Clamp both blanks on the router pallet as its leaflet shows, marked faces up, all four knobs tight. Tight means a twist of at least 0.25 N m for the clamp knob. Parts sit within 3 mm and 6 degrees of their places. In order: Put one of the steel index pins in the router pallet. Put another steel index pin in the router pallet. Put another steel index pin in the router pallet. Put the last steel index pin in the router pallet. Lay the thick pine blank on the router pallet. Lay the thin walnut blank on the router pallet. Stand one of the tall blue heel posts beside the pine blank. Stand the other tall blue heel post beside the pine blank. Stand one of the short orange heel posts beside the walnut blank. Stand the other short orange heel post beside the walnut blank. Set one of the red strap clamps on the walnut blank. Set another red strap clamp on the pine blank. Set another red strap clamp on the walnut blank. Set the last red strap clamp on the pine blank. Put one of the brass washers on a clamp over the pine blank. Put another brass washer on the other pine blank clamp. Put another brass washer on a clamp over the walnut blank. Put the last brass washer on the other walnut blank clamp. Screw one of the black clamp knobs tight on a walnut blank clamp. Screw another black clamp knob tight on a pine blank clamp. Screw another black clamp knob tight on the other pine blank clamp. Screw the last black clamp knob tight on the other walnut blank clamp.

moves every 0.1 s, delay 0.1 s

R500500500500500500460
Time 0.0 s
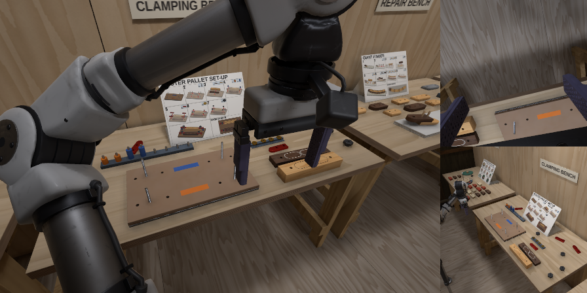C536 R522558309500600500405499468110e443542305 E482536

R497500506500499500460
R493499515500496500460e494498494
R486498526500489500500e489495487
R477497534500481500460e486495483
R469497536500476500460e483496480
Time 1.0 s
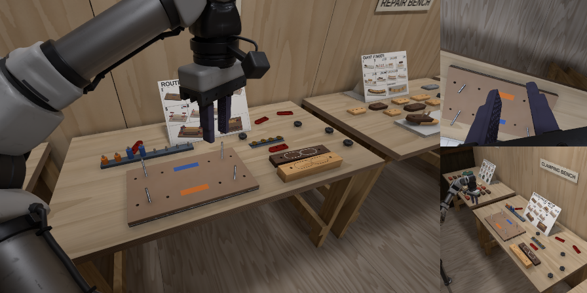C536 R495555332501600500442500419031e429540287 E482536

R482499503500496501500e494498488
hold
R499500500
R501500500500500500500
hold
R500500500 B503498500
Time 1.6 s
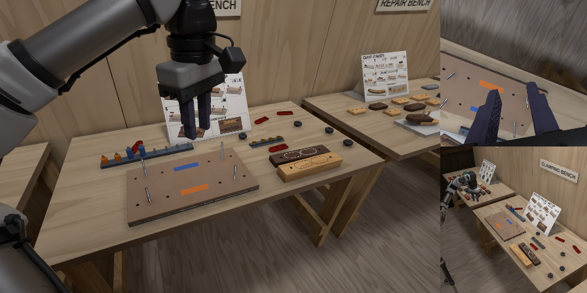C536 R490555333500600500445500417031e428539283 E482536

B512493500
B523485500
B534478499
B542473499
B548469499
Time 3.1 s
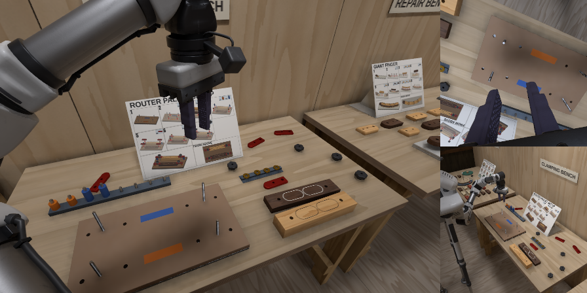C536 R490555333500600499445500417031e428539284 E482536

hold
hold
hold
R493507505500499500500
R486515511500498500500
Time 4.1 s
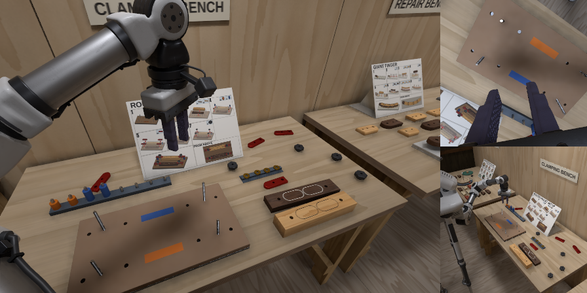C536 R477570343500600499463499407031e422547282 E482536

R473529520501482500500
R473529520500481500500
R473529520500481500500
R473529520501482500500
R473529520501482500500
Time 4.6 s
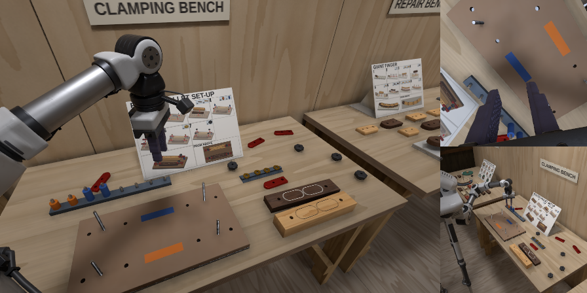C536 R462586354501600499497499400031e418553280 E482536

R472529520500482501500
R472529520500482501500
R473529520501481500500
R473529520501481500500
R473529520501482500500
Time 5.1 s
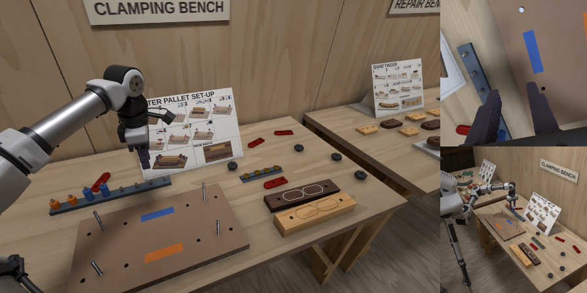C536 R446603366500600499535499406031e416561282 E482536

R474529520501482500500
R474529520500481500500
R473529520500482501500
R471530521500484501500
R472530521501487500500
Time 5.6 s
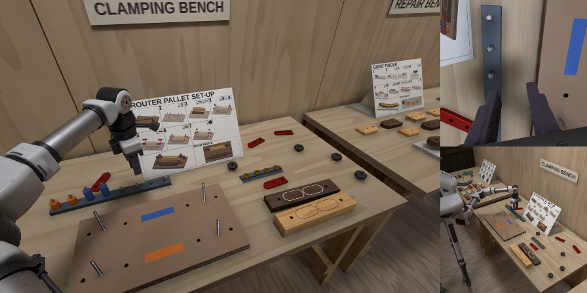C536 R433618375500600499562499421031e417567286 E482536

R477525517501492500500
R484517512
R492508506
R497503502
hold
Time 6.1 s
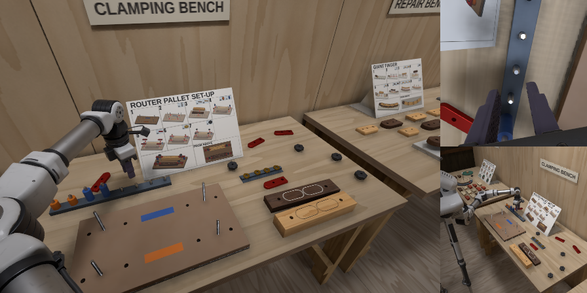C536 R424628382500600500569500428031e419573291 E482536

hold
R504508500500493500500
R506517499500487500500
R506523499500486500500
R504524499500489500500
R503523499500494500500
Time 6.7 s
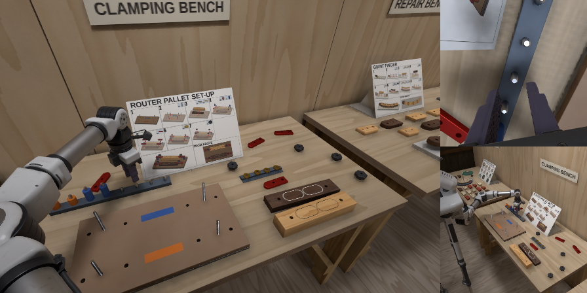C536 R426635382500600500580500440031e419577291 E482536

R501520500
R500512500
hold
hold
hold
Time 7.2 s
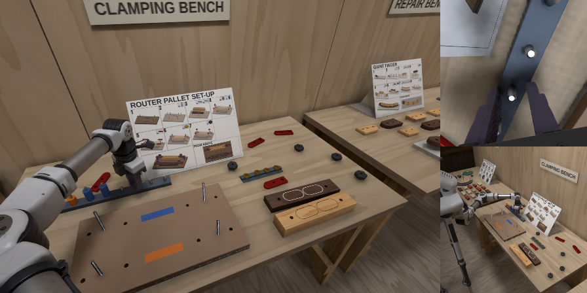C536 R426642382500600500582500443031e419580291 E482536

hold
R500500500500499500469
hold
hold
hold
hold
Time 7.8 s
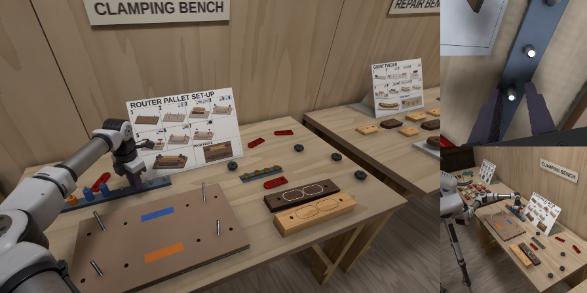C536 R426642382500600500583500444020e419580291 E482536

hold
R500500500
hold
hold
hold
R500488500
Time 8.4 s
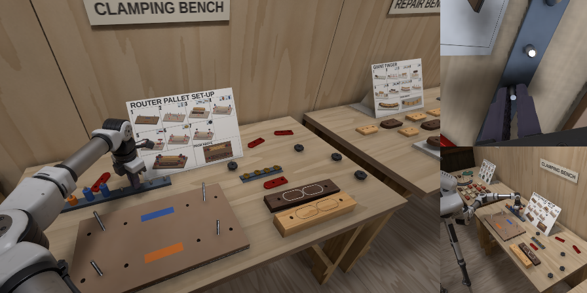C536 R426642382500600500583500444009e419580291 E482536

R500477497
R501471482
R502473466
R502482454
R502493447
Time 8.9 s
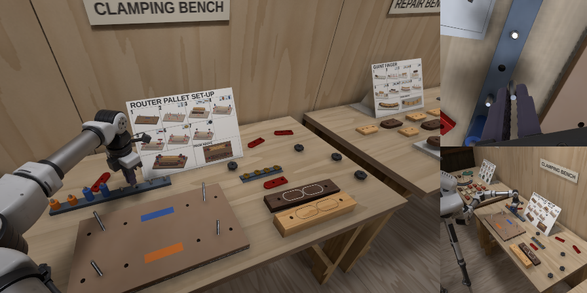C536 R426630372500600500583501444009e413573279 E482536

R503499446
R503502448
R502502458
R501502471
R501501485
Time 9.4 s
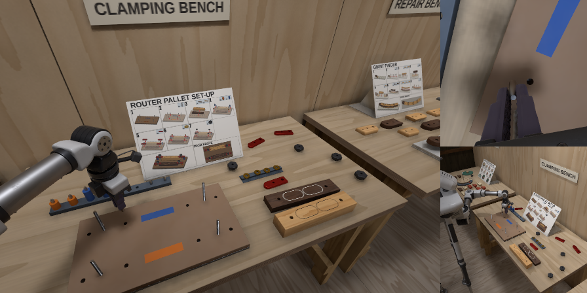C536 R428630348500600501583501444009e407572259 E482536

hold
hold
hold
R503504499
R506508498
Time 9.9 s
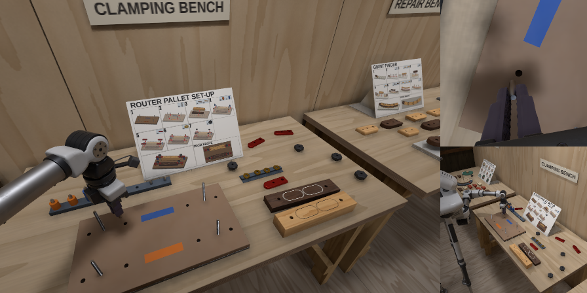C536 R428630344500600500583500444009e407572256 E482536

R507509498
R505508499
R502508499
R500508499
R498508499
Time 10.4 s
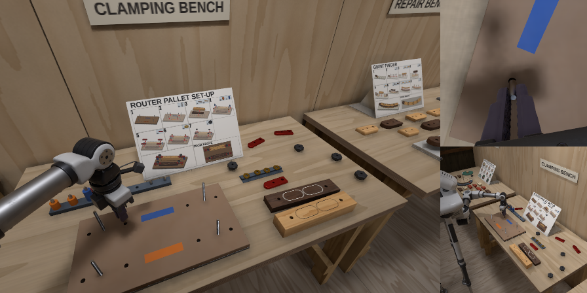C536 R430634343500600500583500444009e406573256 E482536

R498509500
R498511500
R500513500
R500509500
hold
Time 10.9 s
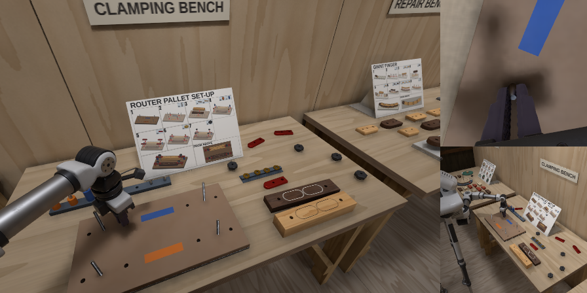C536 R430640343500600500583500444009e406576255 E482536

hold
R500502500500500501521
hold
R500502500500500500500
hold
hold
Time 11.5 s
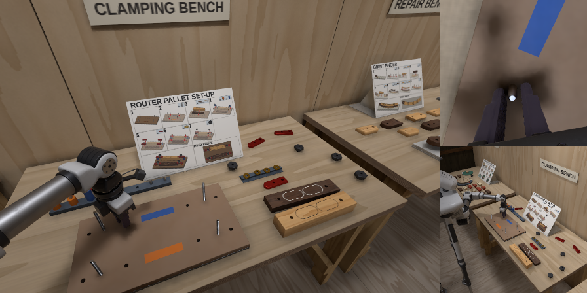C536 R430640343500600500583500444026e406576255 E482536

hold
hold
hold
R500490500
R499479502
R495473510500502500500
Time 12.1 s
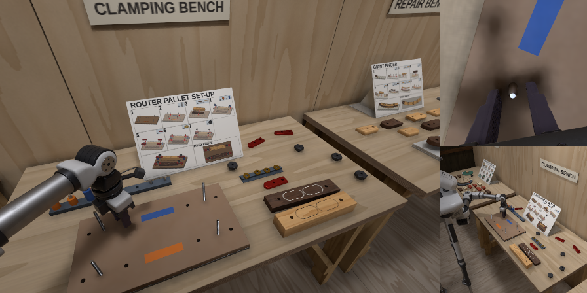C536 R430636343500600500583500444030e406574255 E482536

R491473520500505500500
R488481526500510500500
R486490527500515500500
R486496528500517500500
R486499528500517500500
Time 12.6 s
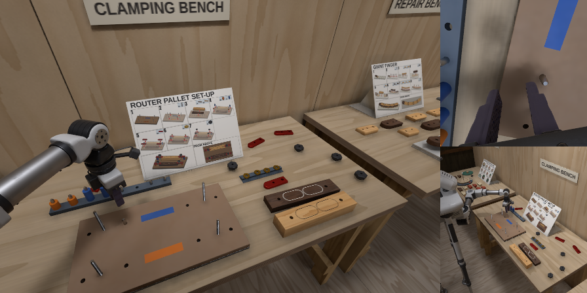C536 R424627355500600500571500430030e408571264 E482536

R486500528500518501500
R486501528500518501500
R487501528500517501500
R487502527500516501500
R488501524501513500500
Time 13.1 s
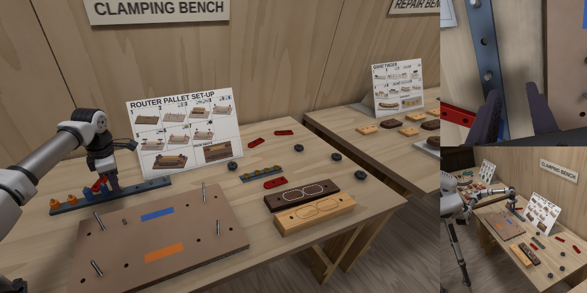C536 R417628370500600499545500411030e413573278 E482536

R490501520501508500500
R494500512
hold
hold
hold
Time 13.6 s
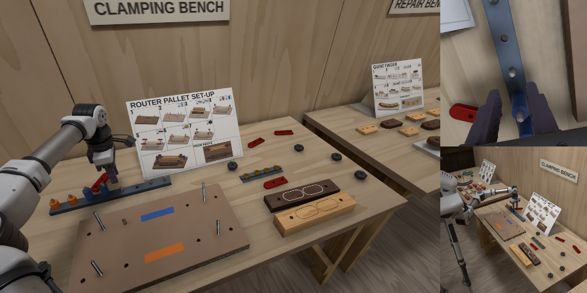C536 R413628377500600500536500407030e416574286 E482536

hold
R501509501
R501519501
R502525501
R502526501
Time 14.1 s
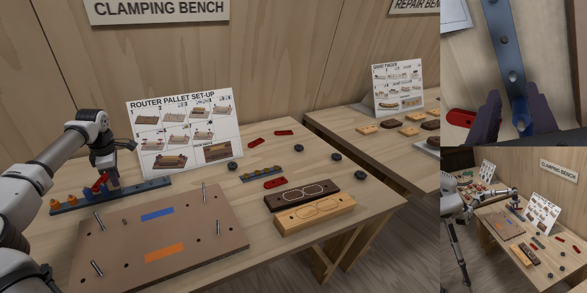C536 R413633377500600500536500407030e416575286 E482536

R501523500
R500518500
R500510500
R500503500
hold
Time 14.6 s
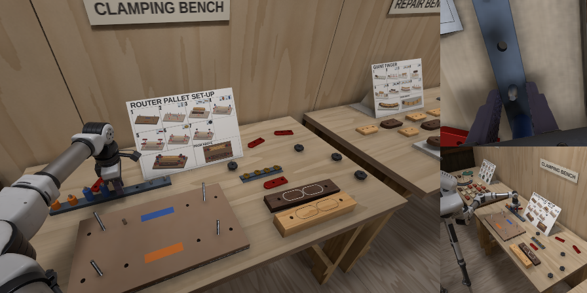C536 R414642378500600500536500407030e416581287 E482536

hold
R500500500500500500470
hold
hold
hold
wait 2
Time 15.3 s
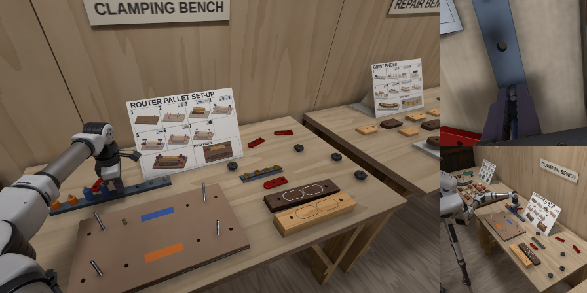C536 R414642378500600500536500407009e416581287 E482536

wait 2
R500490500
R500479499
R501467496
R504461490
R510464477e491485479
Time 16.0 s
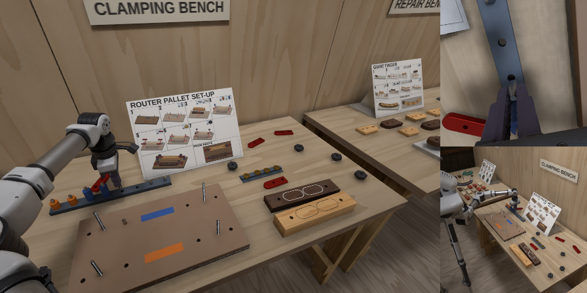C536 R415630375500600500536501407009e415574284 E482536

R515474465
R517487458
R519496454
R519502453
R519505453
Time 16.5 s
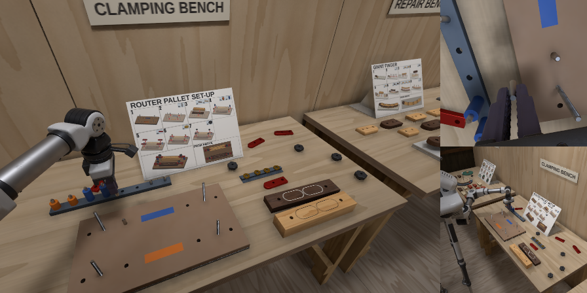C536 R423623356499600501536501407009e409571268 E482536

R519509453
R520510453
R520510453
R519510454
R518510456
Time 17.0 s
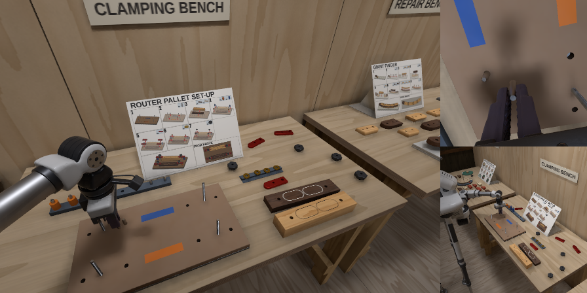C536 R433627331499600501536501407009e406572246 E482536

R517509459
R514507467
R510505477
R505503488
hold
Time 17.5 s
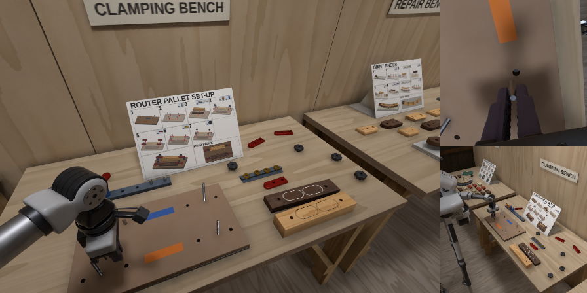C536 R440630313500600501536501407009e407573229 E482536

hold
hold
R504507500
R506513500
R503513500
R499510501
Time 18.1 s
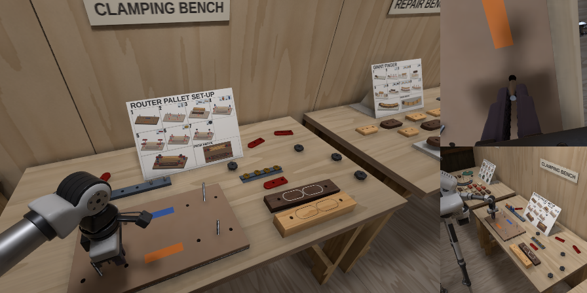C536 R442633313500600500536500407009e406575229 E482536

R498508501
R498509501
R499511501
R500512500
R500508500
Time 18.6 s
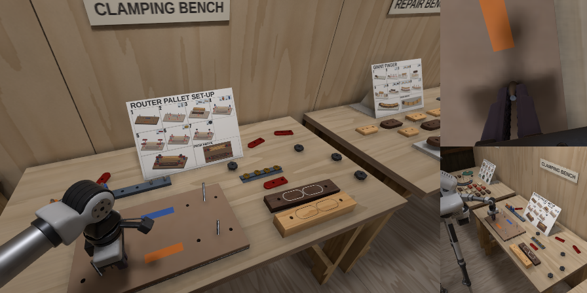C536 R441640313500600500536500407009e406578229 E482536

hold
hold
R500503500499501500521
hold
R500503500500500500500
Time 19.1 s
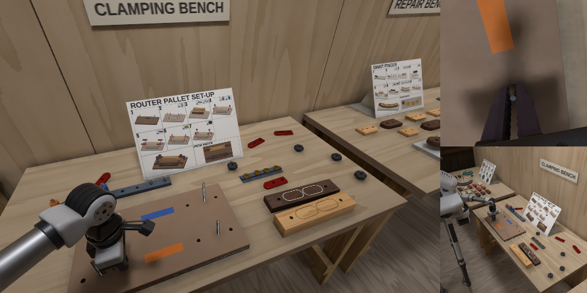C536 R441640313500600500535500406009e406578230 E482536

hold
hold
hold
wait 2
R500488500e501498502
R500477503
